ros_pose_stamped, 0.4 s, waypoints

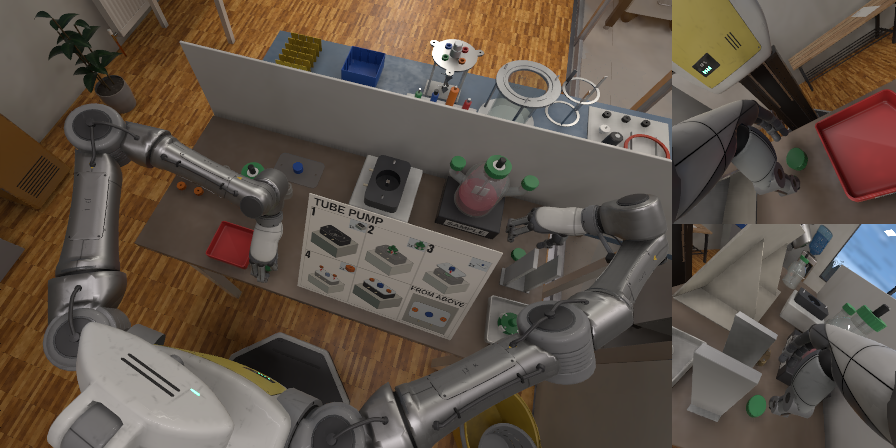R 649 -537 103, -3 4 -100, 5 100 4, 56, tips 13 15 134, 25 86 135, 6 87 135, -11 43 71. L 389 83 45, 0 1 -100, 98 17 0, 66, tips 12 -10 134, 26 -92 135, 7 -92 135, -11 -43 71. Base. Camera 185 -205 931, 38 16 -91, 35 -94 -2
right_pose: {position: {x: 0.6494, y: -0.5369, z: 0.1029}, orientation: {x: -0.023, y: -0.999, z: -0.021, w: 0.013}}
right_gripper: {position: 0.0557}
right_thumb: {thumb_x: 0.0127, thumb_y: 0.0147, thumb_z: 0.1336}
right_index: {index_x: 0.0254, index_y: 0.0864, index_z: 0.1352}
right_middle: {middle_x: 0.0064, middle_y: 0.0870, middle_z: 0.1348}
right_ring: {ring_x: -0.0107, ring_y: 0.0433, ring_z: 0.0709}
left_pose: {position: {x: 0.3894, y: 0.0833, z: 0.0454}, orientation: {x: -0.642, y: -0.766, z: -0.003, w: 0.003}}
left_gripper: {position: 0.0656}
left_thumb: {thumb_x: 0.0120, thumb_y: -0.0102, thumb_z: 0.1339}
left_index: {index_x: 0.0256, index_y: -0.0920, index_z: 0.1353}
left_middle: {middle_x: 0.0073, middle_y: -0.0919, middle_z: 0.1353}
left_ring: {ring_x: -0.0107, ring_y: -0.0434, ring_z: 0.0710}
base: {forward: 0.0000, left: 0.0000, turn_left: 0.000}

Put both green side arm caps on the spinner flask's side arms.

right_pose: {position: {x: 0.6525, y: -0.5607, z: 0.0447}, orientation: {x: -0.086, y: -0.996, z: -0.002, w: 0.001}}
right_gripper: {position: 0.0556}
right_thumb: {thumb_x: 0.0125, thumb_y: 0.0152, thumb_z: 0.1337}
right_index: {index_x: 0.0253, index_y: 0.0866, index_z: 0.1350}
right_ring: {ring_x: -0.0107, ring_y: 0.0431, ring_z: 0.0709}
left_pose: {position: {x: 0.3892, y: 0.0836, z: 0.0456}, orientation: {x: -0.642, y: -0.766, z: -0.002, w: 0.003}}
left_gripper: {position: 0.0653}
left_thumb: {thumb_x: 0.0117, thumb_y: -0.0099, thumb_z: 0.1339}
left_index: {index_x: 0.0258, index_y: -0.0923, index_z: 0.1353}
left_middle: {middle_x: 0.0073, middle_y: -0.0917, middle_z: 0.1352}
left_ring: {ring_x: -0.0108, ring_y: -0.0432, ring_z: 0.0710}
